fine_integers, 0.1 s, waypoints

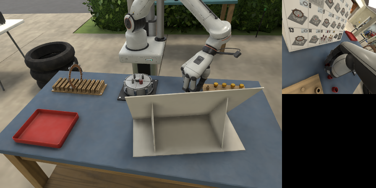R 552 398 34, 0 -1 -100, 70 -71 1, 8, tips 21 52 176, 33 81 178, 8 81 177, -14 61 79, -31 59 72. Base. Camera 1304 316 636, -75 -19 -64, -19 98 -7
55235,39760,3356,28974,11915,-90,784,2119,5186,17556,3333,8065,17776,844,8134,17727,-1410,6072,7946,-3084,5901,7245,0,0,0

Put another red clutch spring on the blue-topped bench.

55237,39828,3346,28974,12010,-54,0,2277,6181,17258,3265,7501,17593,837,7747,17555,-1423,6043,7947,-3021,5887,7307,4,62,1
